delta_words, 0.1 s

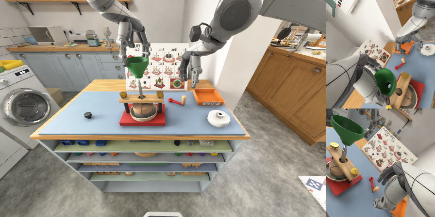R 97 184 392, 0 100 0, -33 0 94, 48, tips 13 19 134, 26 82 136, 7 83 135, -11 43 72. L -92 105 395, 0 100 0, -52 -1 -86, 76, tips 11 -4 134, 26 -96 135, 6 -97 135, -12 -46 60. Camera 383, 0 63 77, 100 0 0

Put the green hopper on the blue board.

R right 0t500500500m500500500r500500501 L up 12 tipaway 0 close 15t499488500i500506501m500505500
